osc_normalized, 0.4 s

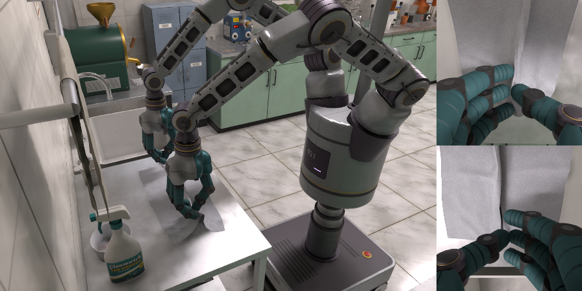R 770 -306 942, 0 0 -100, 100 0 0, 0, tips 0 -13 231, 37 4 233, 0 10 236, -37 2 233. L 772 64 943, 1 0 -100, -100 -1 -1, 0, tips 0 17 231, 37 -5 233, 0 -10 235, -37 -3 232. Camera 1034 856 1695, -36 -78 -52, -91 42 0

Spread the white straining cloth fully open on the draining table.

[0.004, 0.001, -0.002, 0.000, 0.000, 0.000, 1.00, 0.000, -0.038, 0.013, 0.000, 0.016, 0.006, 0.000, 0.019, 0.007, 0.000, 0.016, 0.006, 0.005, -0.001, -0.003, 0.000, 0.000, 0.000, 1.00, 0.000, 0.000, 0.000, 0.000, 0.000, 0.000, 0.000, 0.000, 0.000, 0.000, 0.000, 0.000]
